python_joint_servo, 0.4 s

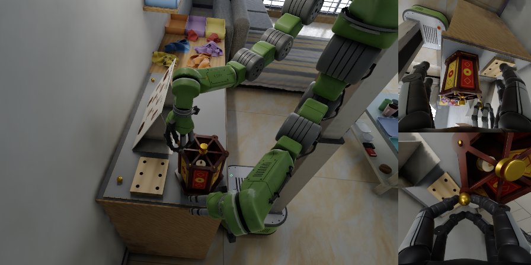R joints -45 43 25 38 141 119 41, 520 248 1033, 9 11 -99, -80 60 0, 15, tips 18 -15 146, 18 16 146, -18 6 146, -18 -4 146. L joints 53 -10 82 27 136 159 -101, 383 436 1005, 11 -48 -87, 97 23 0, 126, tips 18 74 147, 18 -74 147, -18 -74 147, -18 74 147. Torso joints 810. Base. Camera 475 736 1645, -4 -68 -74, -100 -3 8
right.servo_j([-0.784, 0.742, 0.429, 0.660, 2.453, 2.080, 0.724])
right.gripper.move(0.015)
right.move_thumb(0.018, -0.015, 0.146)
right.move_index(0.018, 0.016, 0.146)
right.move_middle(-0.018, 0.006, 0.146)
right.move_ring(-0.018, -0.004, 0.146)
left.servo_j([0.920, -0.172, 1.424, 0.479, 2.370, 2.774, -1.761])
left.gripper.move(0.126)
left.move_thumb(0.018, 0.074, 0.147)
left.move_index(0.018, -0.074, 0.147)
left.move_middle(-0.018, -0.074, 0.147)
left.move_ring(-0.018, 0.074, 0.147)
torso.move(0.810)
base.move(0.000, 0.000, 0.000)

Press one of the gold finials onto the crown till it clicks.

right.servo_j([-0.788, 0.750, 0.419, 0.657, 2.458, 2.070, 0.733])
right.gripper.move(0.000)
right.move_thumb(0.018, 0.001, 0.139)
right.move_index(0.018, -0.007, 0.136)
right.move_middle(-0.018, -0.016, 0.133)
right.move_ring(-0.018, 0.019, 0.132)
